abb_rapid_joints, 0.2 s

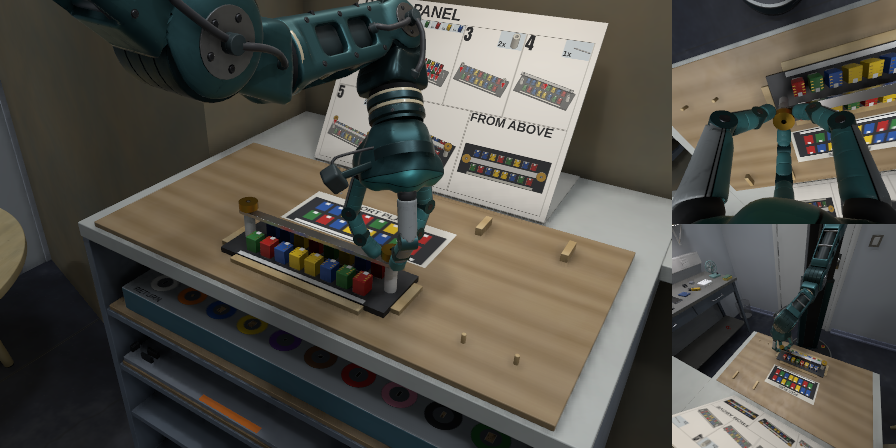R joints 33 38 50 -32 -112 -56, 427 -292 75, -1 0 -100, 96 29 -1, 24, tips 0 -20 152, 18 10 153, -18 10 153. Torso joints 827. Base. Camera -178 -289 464, 86 9 -51, 10 -99 0
MoveAbsJ [33.1,37.7,49.6,-32.3,-112.3,-55.8], vmax, fine, tool0;
g_MoveTo 24.3;
Set_thumb [0.0,-20.3,152.1];
Set_index [18.0,10.4,152.6];
Set_middle [-17.6,10.2,152.9];
Set_torso [827.4];
Set_base [0.0,0.0,0.0];

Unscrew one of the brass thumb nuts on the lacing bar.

MoveAbsJ [32.1,34.5,55.7,-36.4,-108.8,-66.8], vmax, fine, tool0;
g_MoveTo 5.9;
Set_thumb [0.0,-7.3,146.1];
Set_index [0.0,0.4,142.6];
Set_middle [1.4,-0.8,141.9];
